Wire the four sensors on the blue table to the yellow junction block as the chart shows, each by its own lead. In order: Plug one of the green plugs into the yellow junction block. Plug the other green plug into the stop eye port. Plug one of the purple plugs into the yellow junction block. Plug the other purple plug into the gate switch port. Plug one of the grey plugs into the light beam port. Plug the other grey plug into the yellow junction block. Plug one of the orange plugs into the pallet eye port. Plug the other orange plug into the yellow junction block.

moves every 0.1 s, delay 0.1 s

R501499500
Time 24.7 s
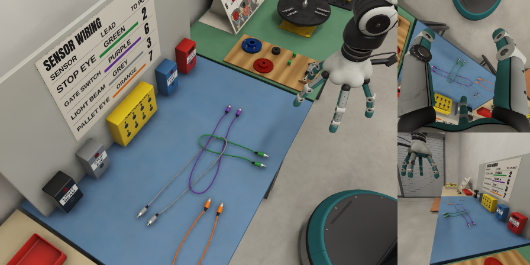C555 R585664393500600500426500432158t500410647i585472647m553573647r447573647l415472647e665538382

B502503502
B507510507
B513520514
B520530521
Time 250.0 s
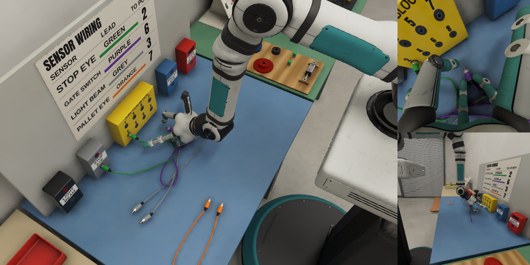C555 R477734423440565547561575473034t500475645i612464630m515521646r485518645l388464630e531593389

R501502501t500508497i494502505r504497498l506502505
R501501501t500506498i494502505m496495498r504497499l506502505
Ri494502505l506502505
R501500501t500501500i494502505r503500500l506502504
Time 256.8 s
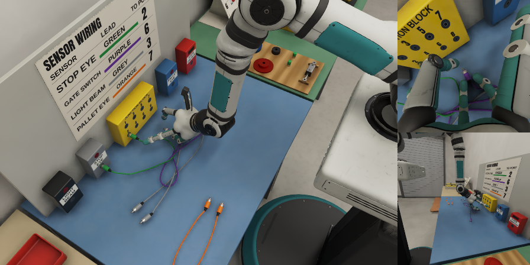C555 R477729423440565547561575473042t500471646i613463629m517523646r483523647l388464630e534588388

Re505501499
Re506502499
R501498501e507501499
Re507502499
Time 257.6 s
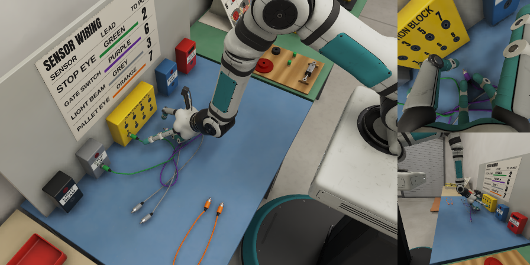C555 R477729423440565547561575473042t500471646i613463629m517523646r483523647l388464630e541589387

Re512503497
Re512504497
Re512504497
Re513505497
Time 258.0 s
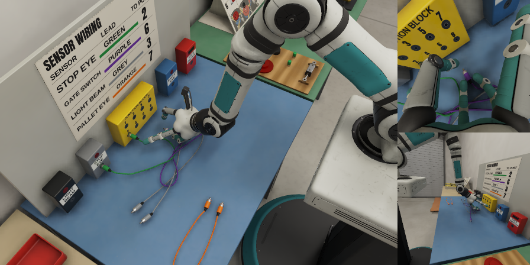C555 R477728423440565547561575473042t500471646i613463629m517523646r483523647l388464630e546591386

Re514505497
Re514506497
Re514506497
Re514506496
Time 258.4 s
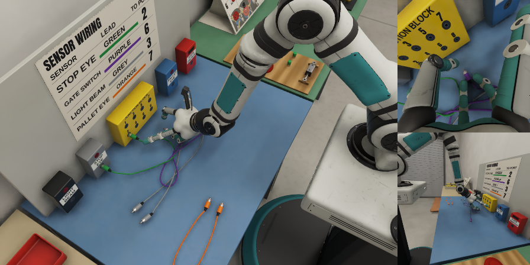C555 R477729423440565547561575473042t500471646i613463629m517523646r483523647l388464630e552593384

Re514507496
Re515507496
Re515508496
Re515508496
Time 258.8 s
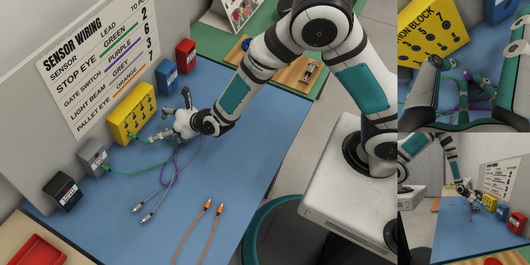C555 R477729423440565547561575473042t500471646i613463629m517523646r483523647l388464630e558596382

Re515509496
Re516509496
Re516510496
Re516510496
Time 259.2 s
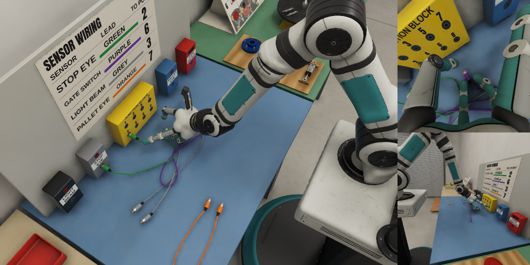C555 R477729423440565547561575473042t500471646i613463629m517523646r483523647l388464630e565600381

Re516511496
Re516512496
R501500501e516512496
Re514511496
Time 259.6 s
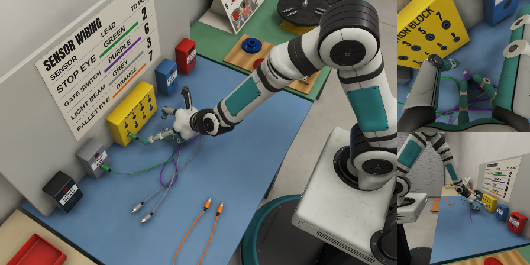C555 R477729423440565547561575473042t500471646i613463629m517523646r483523647l388464630e572605379

Re512509497
R501499500e510508497
Re508507498
Re507506498
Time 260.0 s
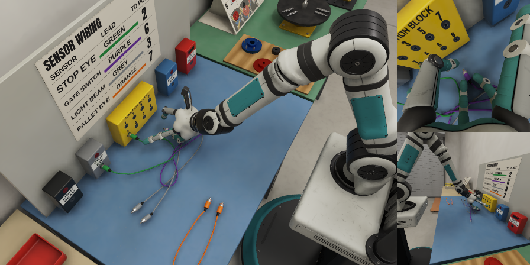C555 R477729423440565547561575473042t500471646i613463629m517523646r483523647l388464630e577608378

Re506506499
hold
Re503503499
hold
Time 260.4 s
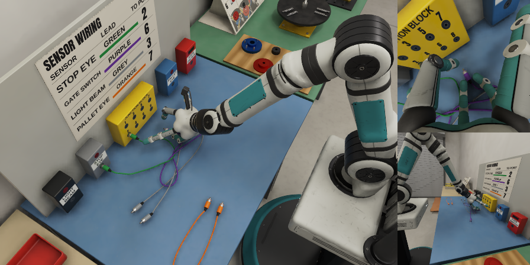C555 R477729423440565547561575473042t500471646i613463629m517523646r483523647l388464630e579610377

hold
hold
hold
R501501500499499501500
R500502501497498501500
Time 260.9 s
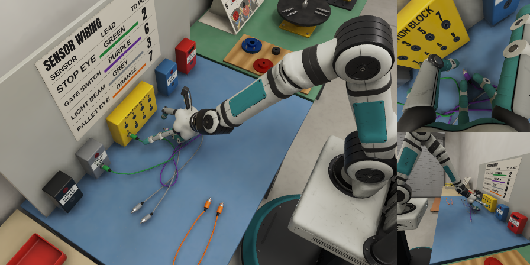C555 R477729423440565546560575473042t500471646i613463629m517523646r483523647l388464630e579610377

R499502501496497501500
R499502501495496502500
R500503501495496502500
R500503500495496501500
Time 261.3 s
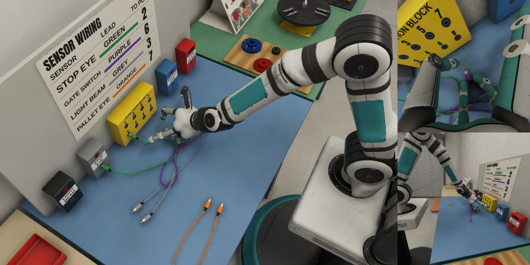C555 R476730423436567539560574471042t500471646i613463629m517523646r483523647l388464630e579611379

R500502500496497501500
R500502501497497501500
R501501501498498501500
hold
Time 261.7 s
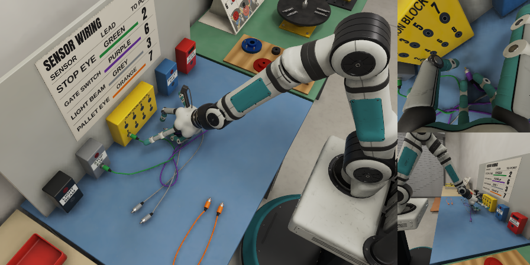C555 R476732423434568533561574470042t500471646i613463629m517523646r483523647l388464630e579611380

hold
hold
R500501499500501500500
R500504498
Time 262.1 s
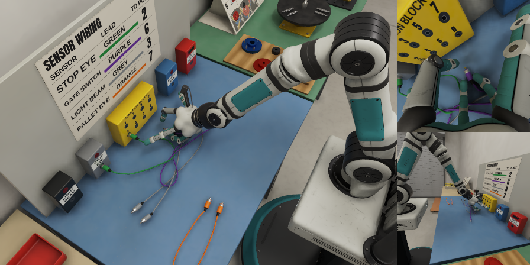C555 R476732423434568533561574470042t500471646i613463629m517523646r483523647l388464630e578611380

R500505499
R501504500t500501500m499499500r501499500
R501503501t500502499r501498499l499500499
R502503501t500506498i498501502m497496498r503496498l501500501
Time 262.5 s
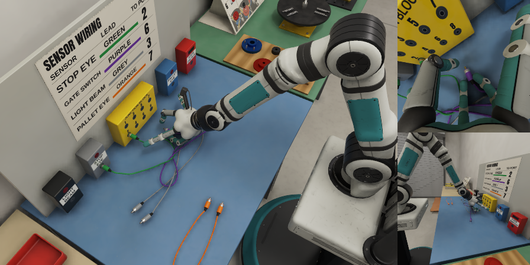C555 R475734422434568533561574470040t500472646i613463629m516523646r483523646l388464630e577612381

R501502500t500502500i500501500m499498500r502498500l499499499
R501501500t500503501m498497501r502498501l498499498
R501501500i501500499r502498501
Rt500503501m497497501r502497501
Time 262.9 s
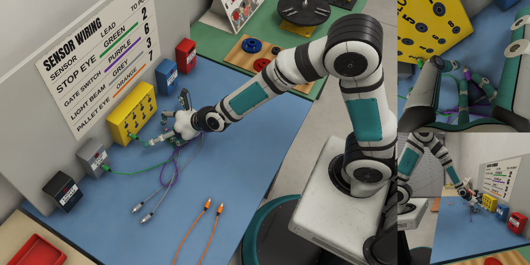C555 R475735422434568533561574470032t500476646i612464630m514519647r485519646l388463630e576612381

R501501500t500504500m497496500r503497500
R501502500t500505500m498498500r503497500
Rt500505500m500501500r504496500
Rt500503500m498500500r503499500
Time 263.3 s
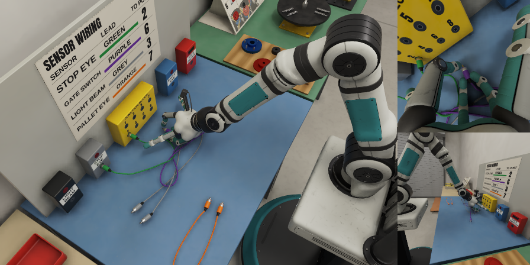C555 R475736422434568533561574470024t500481647i613464629m514515647r487515647l387463629e575612381

R501500501t500503498i499500501m495497498r504498498l501500501
Rt500508496i495501505m492493497r506494496l503501503
Rt500512494i494502505m490490494r509491494l506502506
Rt500510495i494502505l508503507
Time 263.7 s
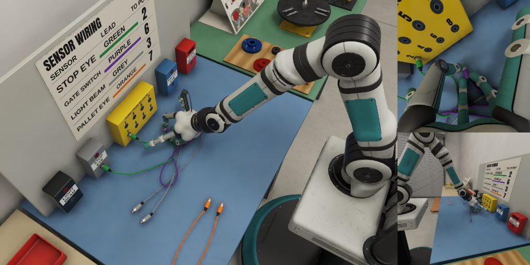C555 R475736422434568533561574470014t500489643i609465632m512511646r487511646l390464632e575613381

Ri494502505m491493495r509494495l507503506
Ri494502505l506502505
Rt500498502i494502505m492499498r507499498l506502505
Rt500496503i494502504m493500499r507500499
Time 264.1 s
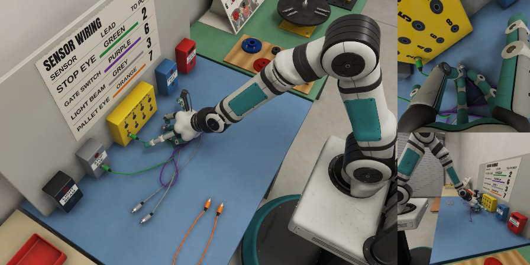C555 R475736422434568533561574470007t500494641i603467638m512507645r488508644l398467638e575613381

hold
Rm493500499r507500499
Rt500493504i511496492m499505501r502504501l490497492
Rm498505501r502504501
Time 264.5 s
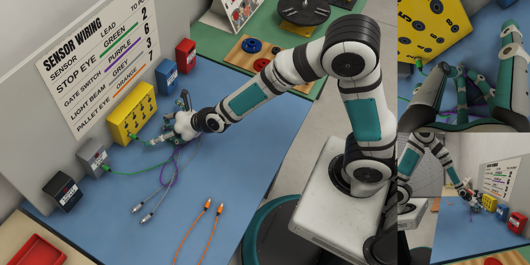C555 R475736422434568533561574470011t500490643i599468640m512508646r487509646l400468640e575613381

Ri510497492m497505501r503505501
Ri504499496m496504500r505504500l494498494
Ri504499497m494503500r506503500l496498496
Ri505498495m494503499r506502499
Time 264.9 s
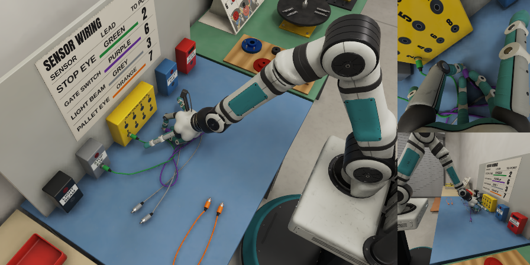C555 R475736422434568533560574470020t500484647i608465634m513514648r487514647l389464631e575612381

Ri506498494m493502499r507501499l498499498
Ri503499497
Rm492501499r508501499
Rm491501498r508500498
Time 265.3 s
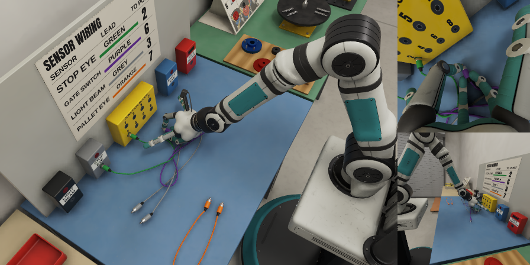C555 R475736422434568533561574470020t500484647i613463629m513514648r488514648l387463629e575612381

Rr509500498
Rm490501497
Rr510500497
Rm489501497
R501497500r511500497
R501494500m488500497r511500497
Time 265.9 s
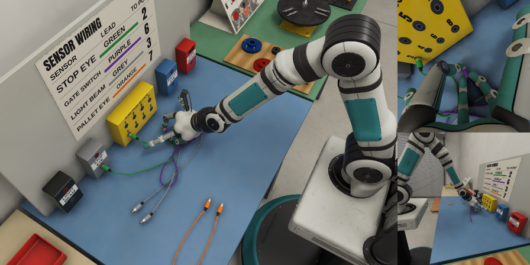C555 R475736422434568533561574470019t500484647i613463629m512514647r488514648l387463629e575612381

R501490501501500500500r512499496
R499487501502501499500m487499496
R495486501504501498500r512498495
R492487500505501497500m486498495r513498495
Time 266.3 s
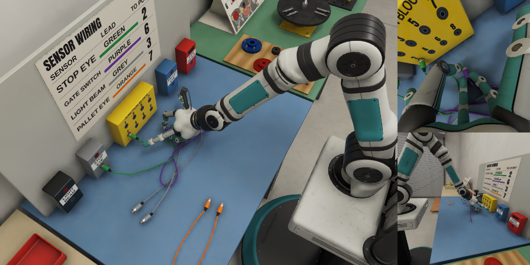C555 R475732422435568535561573471020t500484647i613463629m512515648r488515648l387463629e578611380

R490489500506502497500r513497495
R490490501506502497500m485497494r514497494
R490492502505501497500
R490494502505501497500m484496494r515496494
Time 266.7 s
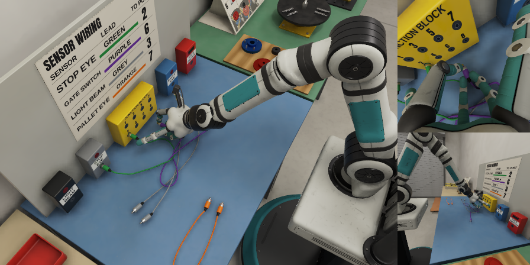C555 R469727423440567543564573476020t500484647i613463629m512515648r488514647l387463629e576612378

R488496502505501498500m484496493
R488497502504501498500m483496493r515496494
R491498502503501498500m483496493r516496493
R495499501m483496493
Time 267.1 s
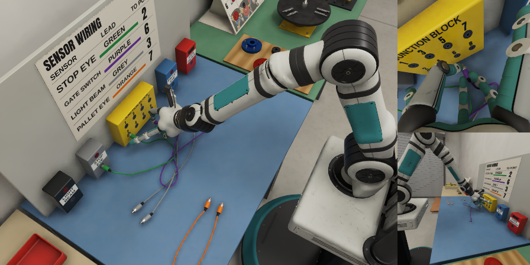C555 R465726424443567547566572479019t500484647i613463629m512514647r488514648l387463629e572614378

Rr517496493
Rm482496492r517495493
R501499501m482495492r518495492
hold
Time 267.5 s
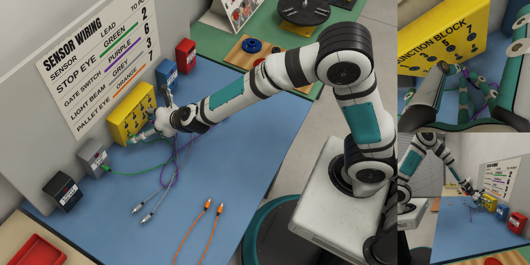C555 R464726424443567548567572480019t500484647i613463629m512514647r488514647l387463629e571614378

Rm481495492
Rr519495492
Rm481495491
R499498501m480495491r520495491
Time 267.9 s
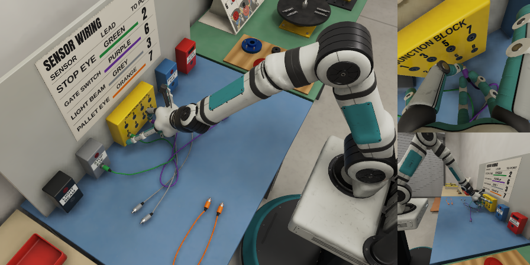C555 R464727424443567548567572480018t500484647i613463629m511513647r488513647l387463629e571614378

R498498502
R497499503
R496500503500501500500r521495491
R495499503m479495490r521495490
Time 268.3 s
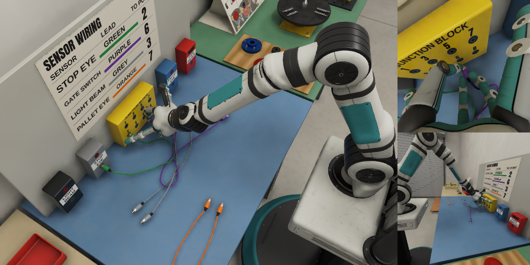C555 R462727425443567548567572479018t500484647i613463629m511513647r488513647l387463629e570615378

R496499503
R498499503m478495490r522495490
R498498502
R498498502m478495489r522495489
